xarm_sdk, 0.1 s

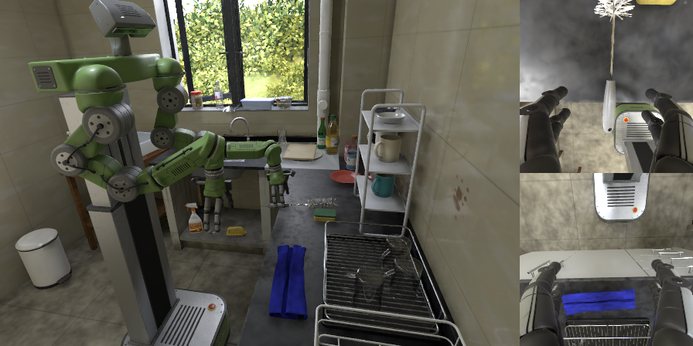R 366 -130 208, 0 0 -100, 0 100 0, 126, tips 18 -74 147, 18 74 147, -18 74 147, -18 -74 147. L 512 310 47, 17 0 -98, -2 -100 0, 113, tips 18 64 147, 18 -64 147, -18 -64 147, -18 64 147. Camera 715 -945 739, -22 89 -40, 98 21 -5
right.set_servo_cartesian([365.8, -130.4, 207.9, -180.0, -0.1, 180.0])
right.set_gripper_position(850)
right.move_thumb(18.4, -73.8, 146.7)
right.move_index(18.4, 73.6, 146.7)
right.move_middle(-18.4, 73.6, 146.7)
right.move_ring(-18.4, -73.6, 146.7)
left.set_servo_cartesian([512.1, 309.7, 46.6, 179.9, -10.0, -0.8])
left.set_gripper_position(760)
left.move_thumb(18.4, 64.4, 146.8)
left.move_index(18.4, -64.4, 147.0)
left.move_middle(-18.4, -64.4, 146.9)
left.move_ring(-18.4, 64.4, 146.9)

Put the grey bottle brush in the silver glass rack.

right.set_servo_cartesian([365.8, -130.2, 207.9, -180.0, 0.0, 180.0])
left.set_servo_cartesian([513.6, 307.8, 41.8, 179.9, -10.0, -1.0])
left.set_gripper_position(653)
left.move_thumb(18.4, 57.4, 146.9)
left.move_index(18.4, -53.4, 147.0)
left.move_middle(-18.4, -53.4, 147.0)
left.move_ring(-18.4, 53.4, 147.0)
